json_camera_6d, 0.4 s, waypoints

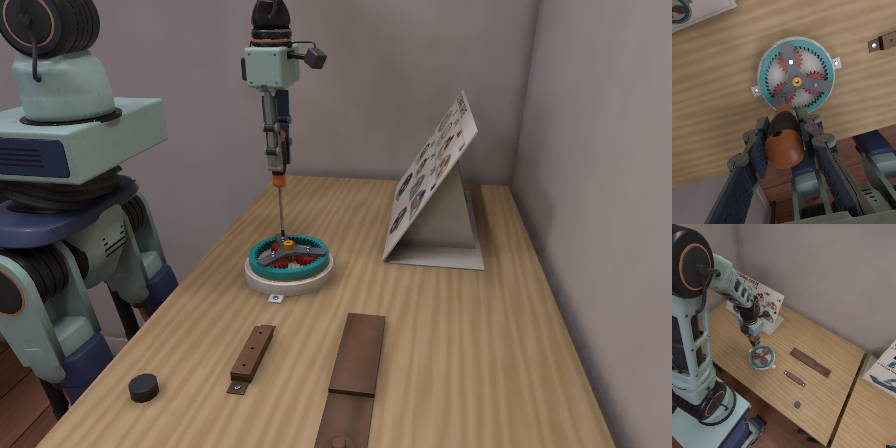R -100 -121 857, 1 91 42, -24 41 -88, 31. Base. Camera 466, -1 -91 -42
{"arm": {"position": [-0.100, -0.121, 0.857], "rotation": [0.971, 0.088, -0.220, -0.237, 0.411, -0.880], "gripper": 0.031}, "base": [0.000, 0.000, 0.000]}

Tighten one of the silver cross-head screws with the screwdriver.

{"arm": {"position": [-0.100, -0.113, 0.860], "rotation": [0.862, 0.202, -0.465, -0.507, 0.368, -0.780], "gripper": 0.020}, "base": [0.000, 0.000, 0.000]}
